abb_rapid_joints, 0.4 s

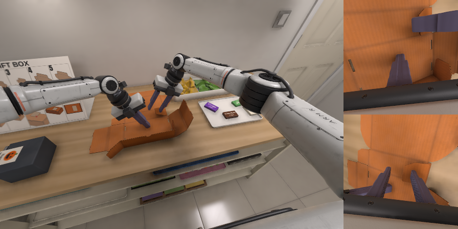R joints 82 14 -86 43 109 -71 22, 630 -37 895, 3 49 -87, 4 -87 -49, 52. L joints 92 19 -108 71 114 -56 45, 553 15 865, 3 -40 -92, 3 -92 40, 0. Torso joints 355. Base. Camera 146 -17 1326, 69 -15 -71, -22 -98 0
T_ROB_R: MoveAbsJ [82.5,13.5,-85.9,43.0,109.3,-71.0,22.2], vmax, fine, tool0;
T_ROB_R: g_MoveTo 51.9;
T_ROB_L: MoveAbsJ [91.7,19.3,-108.4,70.7,114.4,-55.8,45.1], vmax, fine, tool0;
T_ROB_L: g_MoveTo 0.0;
Set_torso [354.6];
Set_base [0.0,0.0,0.0];

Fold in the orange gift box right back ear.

T_ROB_R: MoveAbsJ [82.2,12.8,-86.6,42.2,109.7,-70.6,21.8], vmax, fine, tool0;
T_ROB_R: g_MoveTo 52.1;
T_ROB_L: MoveAbsJ [89.8,18.3,-109.0,69.3,114.0,-55.0,44.3], vmax, fine, tool0;
T_ROB_L: g_MoveTo 0.5;
Set_base [0.0,-0.1,0.0];
